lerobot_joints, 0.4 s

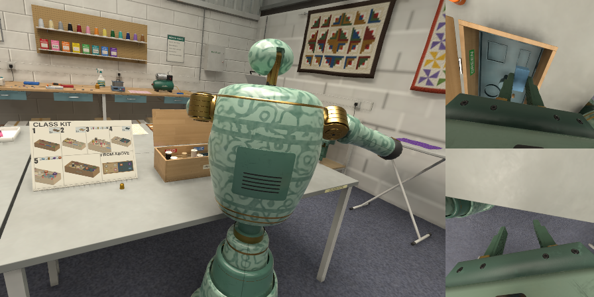R joints 45 67 -34 124 129 -135 37, 378 -343 992, 0 -1 -100, 87 -50 0, 55. L joints 83 21 -78 81 -142 117 -34, 535 100 965, 0 0 -100, -80 -61 0, 25. Torso joints 340. Base. Camera -860 78 1368, 95 7 -31, 11 -99 10
{"right_j1.pos": 45.2, "right_j2.pos": 67.3, "right_j3.pos": -33.7, "right_j4.pos": 124.5, "right_j5.pos": 128.8, "right_j6.pos": -134.5, "right_j7.pos": 36.6, "right_grip.pos": 50, "left_j1.pos": 83.4, "left_j2.pos": 21.1, "left_j3.pos": -77.9, "left_j4.pos": 80.5, "left_j5.pos": -142.4, "left_j6.pos": 116.6, "left_j7.pos": -34.3, "left_grip.pos": 23, "t1.pos": 340.4, "forward.pos": 0.0, "left.pos": 0.0, "turn_left.pos": 0.0}

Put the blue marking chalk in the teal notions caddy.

{"right_j1.pos": 45.2, "right_j2.pos": 67.3, "right_j3.pos": -33.8, "right_j4.pos": 124.5, "right_j5.pos": 128.9, "right_j6.pos": -134.5, "right_j7.pos": 36.6, "right_grip.pos": 50, "left_j1.pos": 80.3, "left_j2.pos": 18.4, "left_j3.pos": -78.7, "left_j4.pos": 77.1, "left_j5.pos": -143.4, "left_j6.pos": 112.7, "left_j7.pos": -33.5, "left_grip.pos": 14, "t1.pos": 340.4, "forward.pos": 0.1, "left.pos": -0.1, "turn_left.pos": 0.0}
